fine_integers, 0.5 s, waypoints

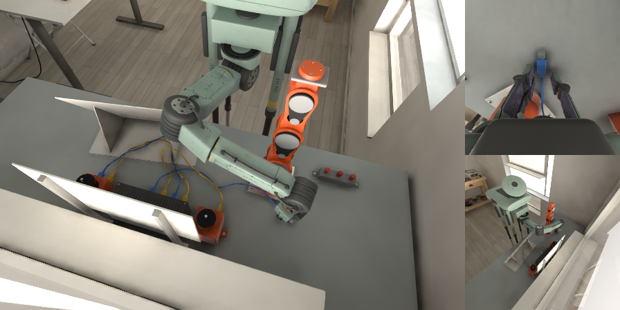R 619 269 29, -14 1 -99, 82 -56 -12, 30. Base. Camera 934 152 860, -50 -11 -86, -27 96 3
61908,26905,2948,-27045,-14342,1791,2990,0,0,0

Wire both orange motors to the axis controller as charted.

61866,26904,2334,-27022,-14383,1790,0,-7,-2,0
